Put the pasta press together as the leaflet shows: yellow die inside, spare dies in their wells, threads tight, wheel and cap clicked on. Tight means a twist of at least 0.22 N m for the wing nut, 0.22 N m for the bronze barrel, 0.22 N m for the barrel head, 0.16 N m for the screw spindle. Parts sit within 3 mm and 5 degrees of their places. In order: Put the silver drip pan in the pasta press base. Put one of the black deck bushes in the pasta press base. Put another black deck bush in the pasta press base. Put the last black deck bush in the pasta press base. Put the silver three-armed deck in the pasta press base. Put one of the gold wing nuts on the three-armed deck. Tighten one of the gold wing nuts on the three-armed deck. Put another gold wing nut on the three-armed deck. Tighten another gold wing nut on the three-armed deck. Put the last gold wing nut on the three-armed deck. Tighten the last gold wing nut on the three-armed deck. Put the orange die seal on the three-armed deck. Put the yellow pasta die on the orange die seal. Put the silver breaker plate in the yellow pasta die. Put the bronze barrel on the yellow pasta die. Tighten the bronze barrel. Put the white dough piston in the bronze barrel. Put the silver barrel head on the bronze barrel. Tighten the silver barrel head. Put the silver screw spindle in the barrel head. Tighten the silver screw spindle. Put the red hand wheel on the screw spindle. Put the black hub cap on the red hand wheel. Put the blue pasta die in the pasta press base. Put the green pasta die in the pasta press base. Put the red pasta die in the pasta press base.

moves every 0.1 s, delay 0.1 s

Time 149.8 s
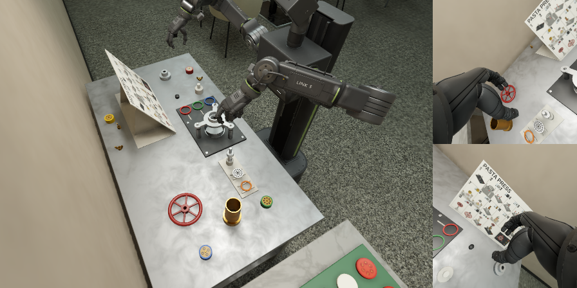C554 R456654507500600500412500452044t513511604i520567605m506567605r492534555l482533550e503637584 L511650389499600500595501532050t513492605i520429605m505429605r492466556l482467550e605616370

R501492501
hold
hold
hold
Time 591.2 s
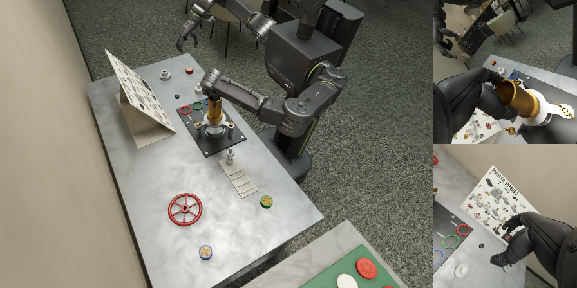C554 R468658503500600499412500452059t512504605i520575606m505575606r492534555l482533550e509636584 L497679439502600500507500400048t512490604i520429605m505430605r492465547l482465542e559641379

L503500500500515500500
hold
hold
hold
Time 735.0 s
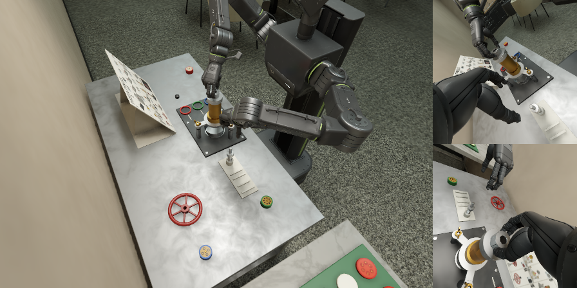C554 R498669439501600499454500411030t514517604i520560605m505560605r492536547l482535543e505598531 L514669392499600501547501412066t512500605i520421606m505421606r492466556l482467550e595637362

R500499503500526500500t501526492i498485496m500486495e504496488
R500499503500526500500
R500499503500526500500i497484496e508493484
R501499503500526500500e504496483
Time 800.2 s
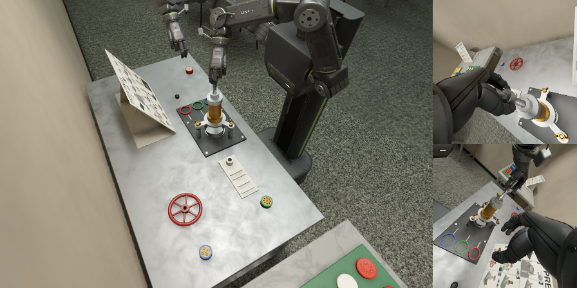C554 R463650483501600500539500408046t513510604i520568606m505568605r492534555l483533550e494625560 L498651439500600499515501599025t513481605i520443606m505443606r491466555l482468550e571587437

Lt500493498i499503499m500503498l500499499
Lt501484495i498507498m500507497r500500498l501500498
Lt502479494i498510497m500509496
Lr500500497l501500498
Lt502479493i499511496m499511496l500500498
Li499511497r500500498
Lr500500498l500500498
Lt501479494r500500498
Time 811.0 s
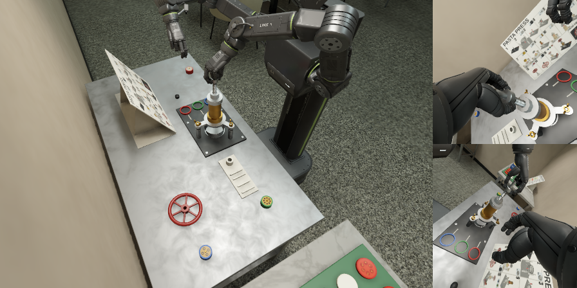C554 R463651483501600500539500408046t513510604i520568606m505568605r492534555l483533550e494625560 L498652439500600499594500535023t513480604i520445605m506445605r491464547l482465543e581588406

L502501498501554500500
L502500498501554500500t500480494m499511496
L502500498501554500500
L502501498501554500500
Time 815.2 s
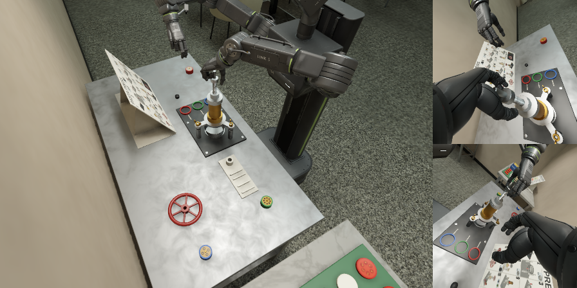C554 R463651483501600500539500408046t513510604i520568606m505568605r492534555l483533550e494625560 L498653439501600500590499456048t513491604i520430605m505430605r492466556l482467550e580602387

L501498499499439501500e497472544
L501499499498439502500e486484538
L500499499498439502500e477493533
L500498499498439502500e473495538
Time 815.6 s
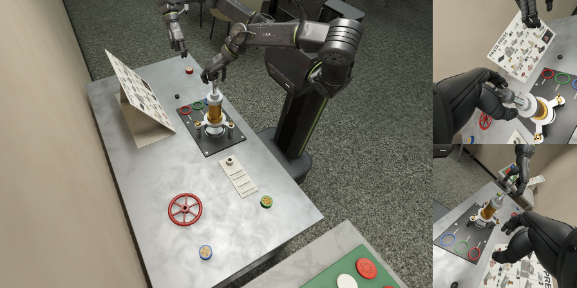C554 R463650483501600500539500408046t513510604i520568606m505568605r492534555l483533550e494625560 L498653439502600501598498520048t513491604i520430605m505430605r492466556l482467550e581591401

L501499499498439501500e474492549
L501499500498439500500e475493557
L502499500498440500500e476495562
L502499501498448500500e482497563
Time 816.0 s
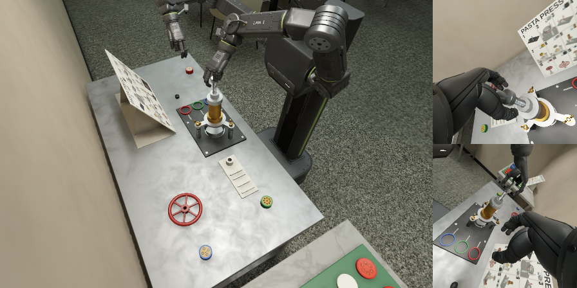C554 R463650483501600500539500408046t513510604i520568606m505568605r492534555l483533550e494625560 L498653438500600500565499576048t513491604i520430605m505430605r492466556l482467550e574588414

L502499501499458500500e488498562
L502499501499473500500e494499548
hold
hold
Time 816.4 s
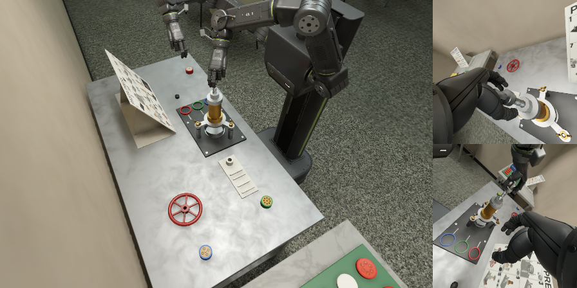C554 R463651483501600500539500408046t513510604i520568606m505568605r492534555l483533550e494625560 L498653439501600500520500598048t513491604i520430605m505430605r492466556l482467550e570587433

Lt500497500i500502500m500502500
L501500499t500492500i500508500m500508500
Lt500488500i500512500m500512500
Lt500489500i500512500m500512500
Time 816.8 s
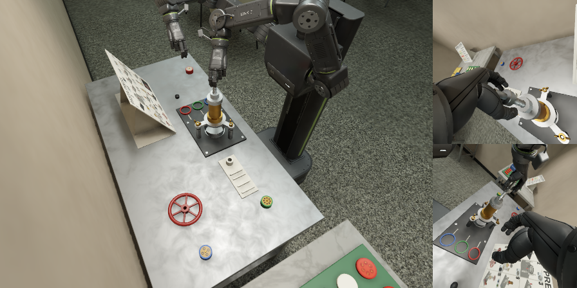C554 R463650483501600500539500408046t513510604i520568606m505568605r492534555l483533550e494625560 L498652438501600499515501599043t513489604i520433605m505432605r492466556l482467550e570587436

Lt500490500i500511500m500512500
Lt500500499i500499500m500499500
Lt501494498i499500499m500500499r500500498l500500499
Lt501485496i499503498m500503497l500500498
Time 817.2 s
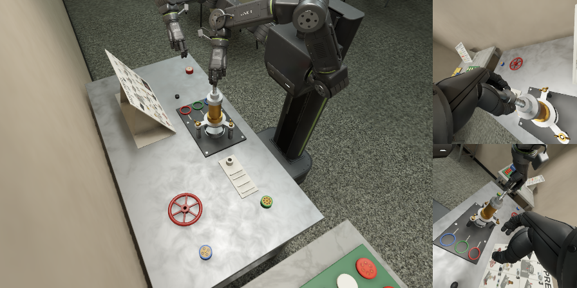C554 R463650483501600500539500408046t513510604i520568606m505568605r492534555l483533550e494625560 L498652439501600499516501599026t513482605i520444606m505444606r492466556l482467550e570587436

Lt502481495i499507498m500507497r500500497l501500498
Ll501500498
Lt502481495i499509498m500508498r500500498l501500498
Lr500500498l500500498
Lr500500498l500500498
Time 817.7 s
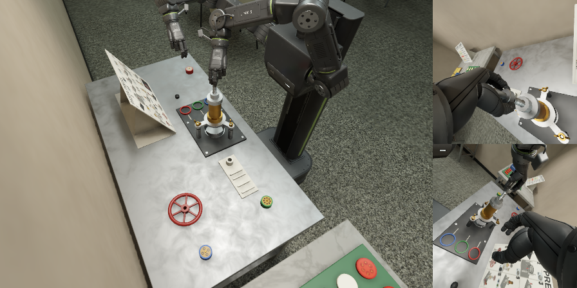C554 R463650483501600500539500408046t513510604i520568606m505568605r492534555l483533550e494625560 L498653439501600499516501599023t513480604i519444605m505444604r492467552l483467547e570587436

Lt501480494r500500498l500500498
Lr500500498
hold
Lr500499498l500499498
L502499499500503500500
L502500499500511500500
L502500499500523500500
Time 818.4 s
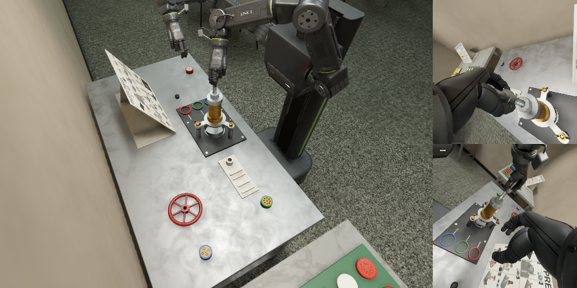C554 R463650483501600500539500408046t513510604i520568606m505568605r492534555l483533550e494625560 L498653439501600499517501599023t513480604i519444605m505444605r492466548l482466543e570587436

L502500498501536500500r500499499l500499499
L502501498501545500500
L502500498501551500500
L502500499501554500500
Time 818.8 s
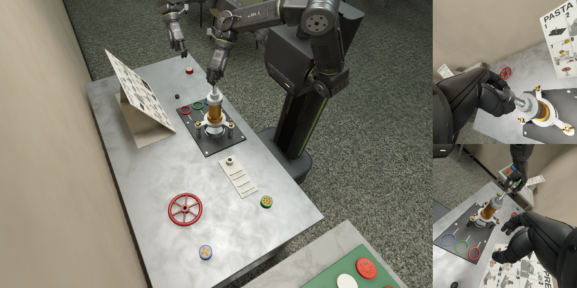C554 R463650483501600500539500408046t513510604i520568606m505568605r492534555l483533550e494625560 L498653439501600499558500582023t514480604i519444605m505444605r492465547l482465543e576585425

L502500499501555500500r499499499
L502500499501555501500
L502501499501555501500
L502500499501555501500
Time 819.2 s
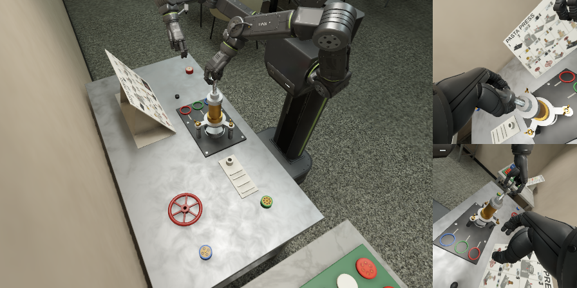C554 R463651483501600500539500408046t513510604i520568606m505568605r492534555l483533550e494625560 L498653439501600499594500535023t514479604i520444605m505444605r491464547l482465542e581589406

L502500499501555500500
L501500498501554500500
L501501498501554500500
L501501498501554501500
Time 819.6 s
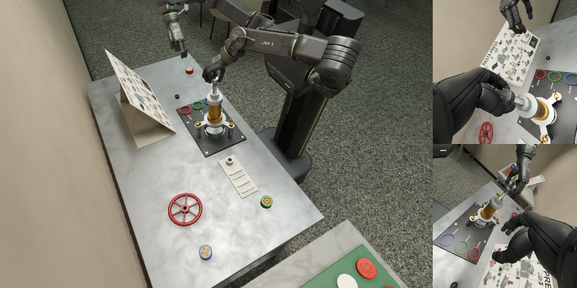C554 R463651483501600500539500408046t513510604i520568606m505568605r492534555l483533550e494625560 L498653439501600499599499484023t514479604i520443605m505444605r491464547l482465542e580598392

L501501498501555501500
L501500498501555500500
L501500498501555500500t499482494i499510497m500508497
L501501498501555500500
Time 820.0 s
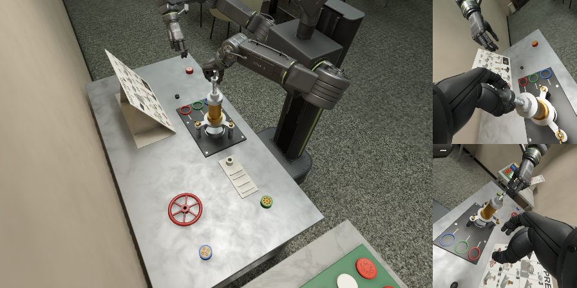C554 R463650483501600500539500408046t513510604i520568606m505568605r492534555l483533550e494625560 L498653439500600499574499432023t514479604i520443605m505444605r491464547l482465542e575614380

L501501499502555500500
L502501499502552499500
L502502499502544499500
L502501499501533499500
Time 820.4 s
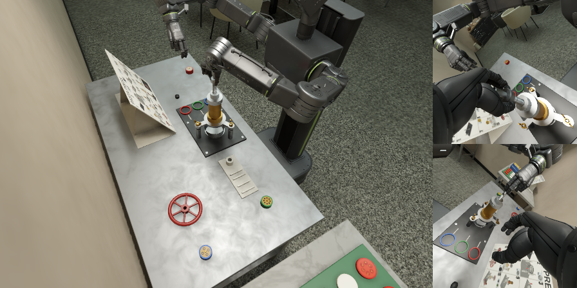C554 R463650483501600500539500408046t513510604i520568606m505568605r492534555l483533550e494625560 L498653439500600500525500403023t513478604i520443605m505443605r491464547l482465542e565626380

hold
L501501499500509500500
hold
hold
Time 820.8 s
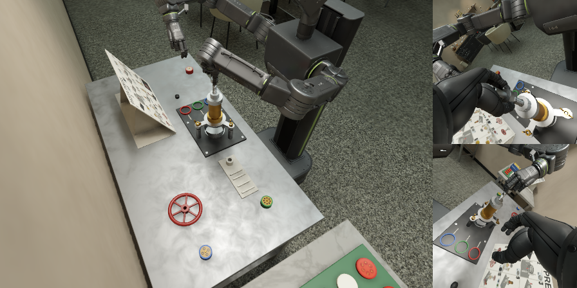C554 R463650483501600500539500408046t513510604i520568606m505568605r492534555l483533550e494625560 L498653439501600501503500400023t513478604i520443605m505443605r491464547l482465542e560627383

hold
L501500499t500486496i499509498m500507497
Lt500495499i500503499m500503499
Lt500501500i500499500m500499500
Lt500501500m500499500
Lt500502500i499499500m500498500
Lt500502500i500498500m500498500
Lt500506500i500495500m500495500r500500501l500500501
Lt500510500i500488500m500490500r500500503l500501503
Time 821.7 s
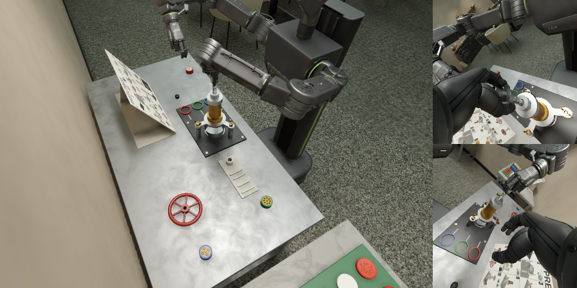C554 R463650483501600500539500408046t513510604i520568606m505568605r492534555l483533550e494625560 L498653439501600500503500400029t513481604i520439605m505440605r491464547l482465542e560627384

L502499500i500491500r501503504l501503503
Li500495500r500501505l500501503
Lr500501502
Lr500500502l500500502
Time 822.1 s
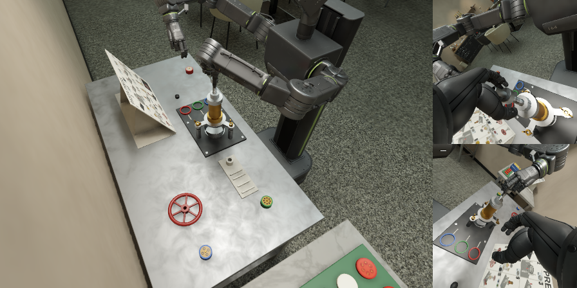C554 R463650483501600500539500408046t513510604i520568606m505568605r492534555l483533550e494625560 L498653439501600500502500400047t513490604i520430605m505430605r492466552l482467546e560627384

Lr500500502
L501499500
L501498501500499501500r500500502l500500501e502494502
L502498501500492501500r500500502l500500501e507490498
L502498500500482501500l500500501e515488493
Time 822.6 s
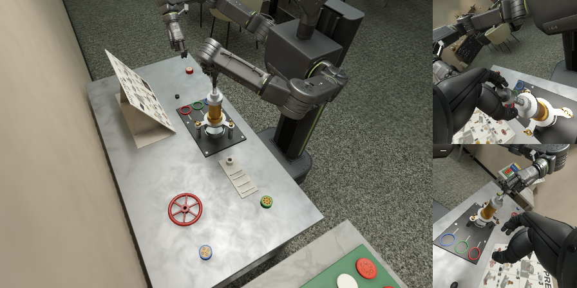C554 R463651483501600500539500408046t513510604i520568606m505568605r492534555l483533550e494625560 L497653439501600500503500400048t513491604i520430605m505430605r492466554l482467548e560626384

L502499499500467500500l501500502e524485488
L502499499500454500500e532478488
L502499500500446501500e536470492
L502498500500442501500e537461500
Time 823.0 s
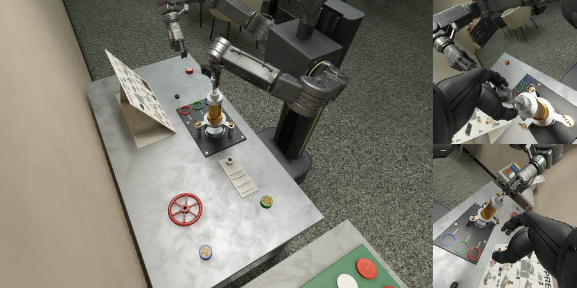C554 R463651483501600500539500408046t513510604i520568606m505568605r492534555l483533550e494625560 L497653439501600499545499411048t513491604i520430605m505430605r492466555l483467550e569619380

L502498501500441501500e535454512
L502498500501440501500e532447525
L502499500501440502500e527443540
L501499500500440502500
